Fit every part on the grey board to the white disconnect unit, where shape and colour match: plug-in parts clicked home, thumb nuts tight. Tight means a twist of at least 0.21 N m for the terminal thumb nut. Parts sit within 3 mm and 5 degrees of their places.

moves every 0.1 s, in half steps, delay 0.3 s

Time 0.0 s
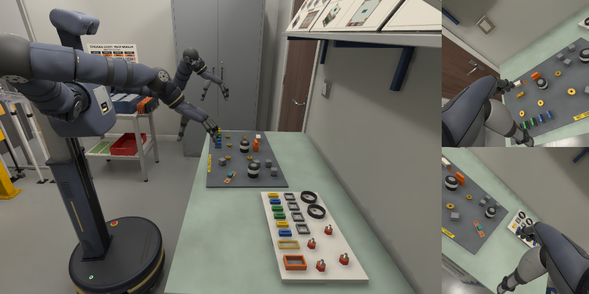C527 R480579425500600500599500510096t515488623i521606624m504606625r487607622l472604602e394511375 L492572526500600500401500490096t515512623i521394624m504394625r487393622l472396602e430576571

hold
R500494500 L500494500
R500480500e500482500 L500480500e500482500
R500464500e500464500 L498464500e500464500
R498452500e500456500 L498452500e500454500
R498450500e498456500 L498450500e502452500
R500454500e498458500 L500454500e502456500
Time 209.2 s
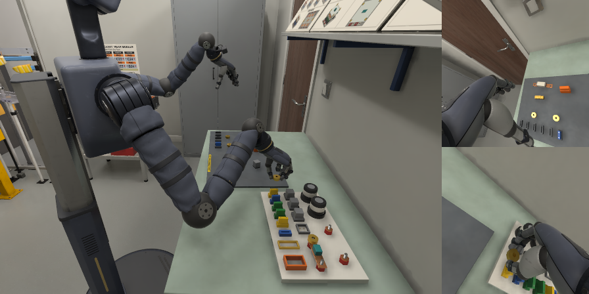C527 R554618424500600500600500501019t515529624i524563625m506565625r490543556l478542550e486604364 L508556530500600500420500440096t515512623i521394624m504394625r487393622l472396602e432561537

R522490396
R516490395
R510490394
R507488393
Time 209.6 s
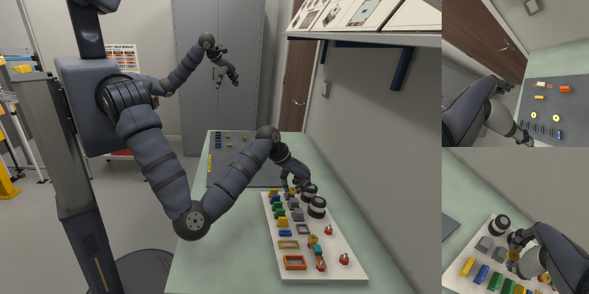C527 R562616401500600500600500501019t515529624i524562625m506565625r490543556l478542550e483599350 L508556530500600500420500440096t515512623i521394624m504394625r487393622l472396602e432561537

R505490393
R505494393
R506500395
R505516403
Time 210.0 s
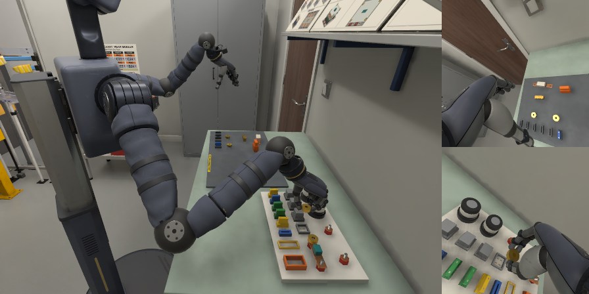C527 R565613375500600500600500501019t515529624i524562625m506565625r490543556l478542550e474594337 L508556530500600500420500440096t515512623i521394624m504394625r487393622l472396602e432561537

R504536418500502500500
R504548446
R501546475
R498530492498500500500
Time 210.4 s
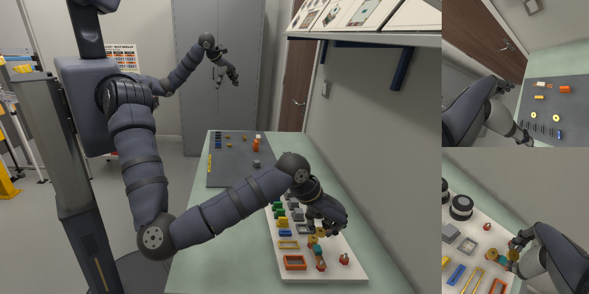C527 R566614355500600500600500501019t515529624i524562625m506565625r490543556l478542550e469593334 L508556530500600500420500440096t515512623i521394624m504394625r487393622l472396602e432561537

hold
hold
hold
R500500502
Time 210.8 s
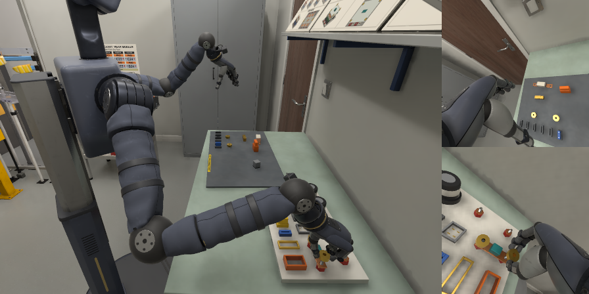C527 R566623347500600500600500500019t515529624i524562625m506565625r490543556l478542550e466595334 L508556530500600500420500440096t515512623i521394624m504394625r487393622l472396602e432561537

R503504504502500502500
R502510502
R500516500
R498516500
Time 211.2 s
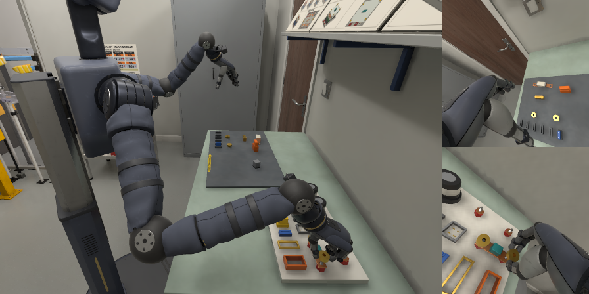C527 R566623347500600500600500500019t515529624i524562625m506565625r490543556l478542550e466595334 L508556530500600500420500440096t515512623i521394624m504394625r487393622l472396602e432561537

R500512500
hold
hold
R500502500
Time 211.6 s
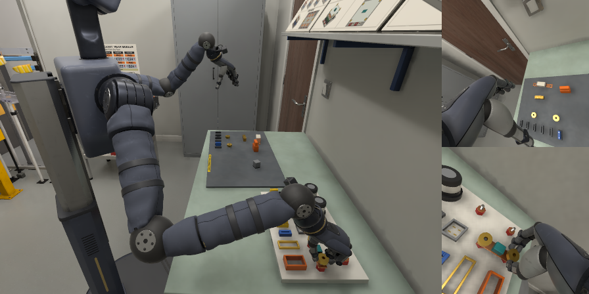C527 R567627348500600501600500500019t515529624i524562625m506564624r490543556l478542550e466596335 L508556530500600500420500440096t515512623i521394624m504394625r487393622l472396602e432561537

hold
Rt501509498i499496499m500496499
Rt500503500i500499500m500499500
R502500500t500499500i500501500m500501500
R507500496t500498500i500502500m500502500
R514500497498500498500t500497500i500503500m500504500
R521498512i500503500m500503500
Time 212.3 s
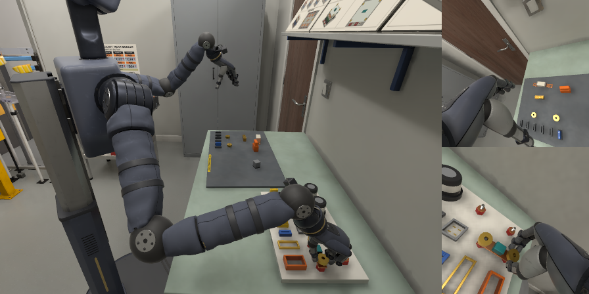C527 R567627348500600501600500500020t514528625i524563626m506565625r490543556l478542550e466596335 L508556530500600500420500440096t515512623i521394624m504394625r487393622l472396602e432561537

R519498525t499501499m500501500
R491500514t500505499m500499500
R464498493i500501500
R468498474t500505499i500501500
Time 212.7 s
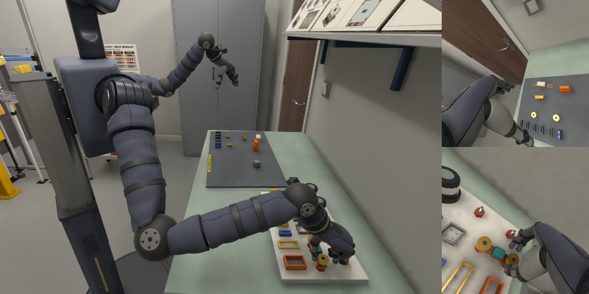C527 R569627349500600500600500500033t514519626i524566625m506568625r490543556l478542550e468595335 L508556530500600500420500440096t515512623i521394624m504394625r487393622l472396602e432561537

R487498464t500501500i500502500m500499500r500499502l500499501
R488502458
R488502458m500497499l500499501
R522502477i498493499m500499500r500500502l500500501
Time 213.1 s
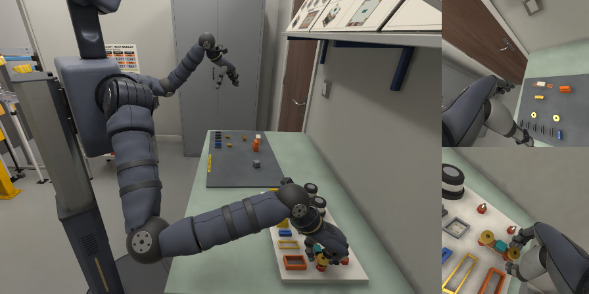C527 R565626347501600500600499500030t514525624i525570626m506570626r490543556l478542550e464596334 L508556531500600500420500440096t515512623i521394624m504394625r487393622l472396602e432561537

R556500503i498493499l501500501
R538498529i499499500m500501501r500498503l500500503
R499500545i500501500m501501500r500498504l501499503
R493500546t501500500m501501500l500499502
